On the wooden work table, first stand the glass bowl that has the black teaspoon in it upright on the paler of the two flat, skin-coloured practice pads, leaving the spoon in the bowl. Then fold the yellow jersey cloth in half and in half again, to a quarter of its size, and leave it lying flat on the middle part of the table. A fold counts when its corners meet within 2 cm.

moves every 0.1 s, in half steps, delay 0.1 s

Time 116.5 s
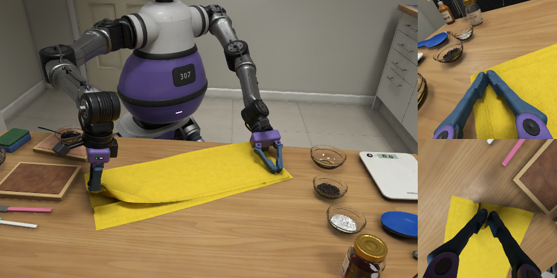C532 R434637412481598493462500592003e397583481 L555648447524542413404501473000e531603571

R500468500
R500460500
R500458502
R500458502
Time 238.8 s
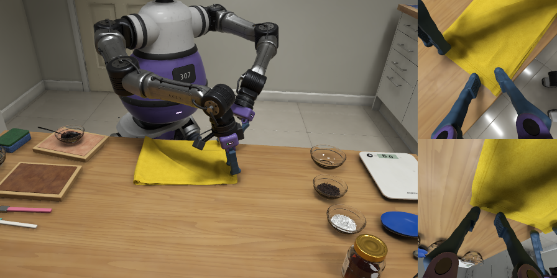C532 R523645446525597504483500598030e442592486 L518646479461577449421500561030e559587583

R500524500 L500512500
R500516500 L502508500
R500508500 L500504498
hold
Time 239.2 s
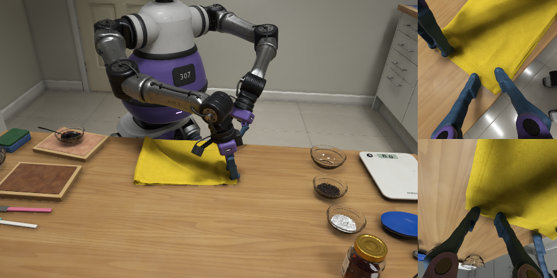C532 R523649446525597504484500599030e442595486 L518648479461577449421500561030e559589583

hold
hold
R498508500502500500470 L502504500500500500470
R498510500 L502506500
R500512500 L500508500
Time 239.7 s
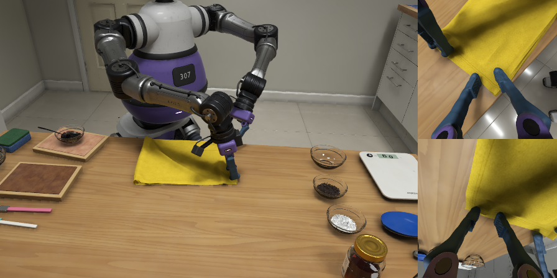C532 R523649446526597505484500599027e442595486 L518649479461577449421500561018e559589583

L500506498
L500506500
R498508500
hold
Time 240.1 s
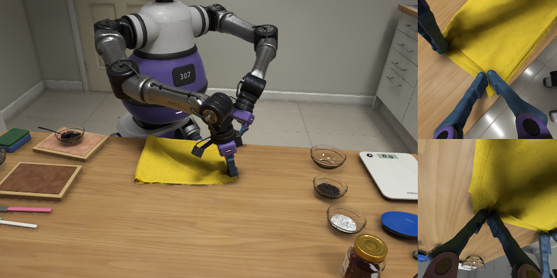C532 R523650446526597505484499599002e442596487 L518649479461577449421500561001e559589583

hold
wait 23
R502502496500500498500 L502500496
R505498492501502492500 L509496491500500500500
R508494481501508484500 L518494477498496502500
